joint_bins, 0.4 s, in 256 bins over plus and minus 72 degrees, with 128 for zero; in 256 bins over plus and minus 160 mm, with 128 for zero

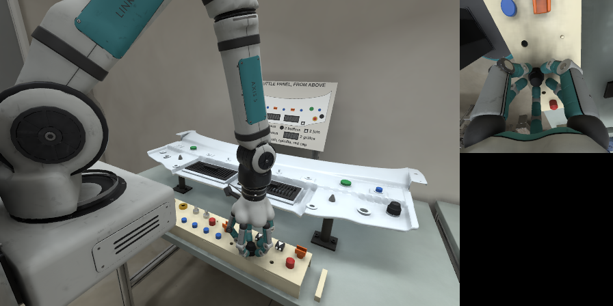R joints 28 30 136 1 13 44, 364 -158 66, 0 0 -100, 30 -95 0, 36, tips 0 -26 147, 25 -8 147, 15 21 147, -16 21 147, -25 -8 147. Torso joints 752. Base. Camera -66 -357 485, 80 50 -33, 53 -85 1

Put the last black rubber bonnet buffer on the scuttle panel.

128 130 127 128 126 128 59 128 128 128 128 128 128 128 128 128 128 128 128 128 128 128 128 128 128 128
